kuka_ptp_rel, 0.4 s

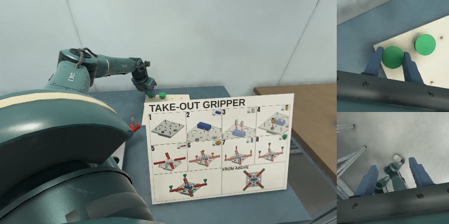R joints 102 97 -98 124 -89 94 -110, 310 -421 167, 0 0 -100, -68 -73 0, 60. L joints 80 72 -108 48 -67 44 -13, 482 687 37, 39 12 -91, 30 -96 0, 37. Torso joints 406. Base. Head 50 40. Camera 84 65 524, 49 59 -64, 76 -64 0

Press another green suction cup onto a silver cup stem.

L: PTP_REL {A1 2.54, A2 12.35, A3 3.23, A4 11.32, A5 0.52, A6 4.35, A7 -14.97}
L: GRIP(0.4)
